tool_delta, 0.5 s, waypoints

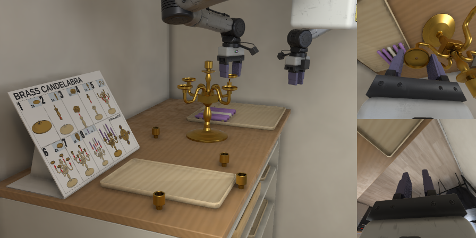R 482 272 1602, 0 100 0, 79 0 61, 28. L 201 228 1516, 0 100 0, -79 0 -61, 54. Base. Camera 1321, 0 26 97, 100 -1 0

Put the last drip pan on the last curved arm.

R500500500500500500500 L498501511500500500490 B500500500
